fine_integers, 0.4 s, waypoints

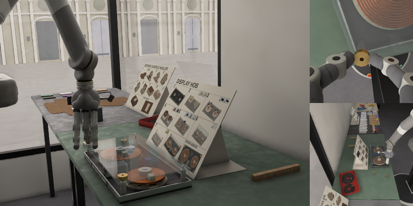R 401 10 936, 0 1 -100, -43 -90 -1, 22, tips 0 -23 176, 30 95 176, 0 22 178, -30 106 172. Base. Camera -5 -1200 1292, 49 85 -19, 86 -50 -4
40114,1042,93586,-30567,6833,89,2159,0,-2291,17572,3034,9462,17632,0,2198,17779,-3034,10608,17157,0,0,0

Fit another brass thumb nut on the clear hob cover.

40090,970,93503,-24983,19023,157,698,0,-1277,17234,3034,9439,17642,0,939,17335,-3034,10819,17008,-30,-2,-5
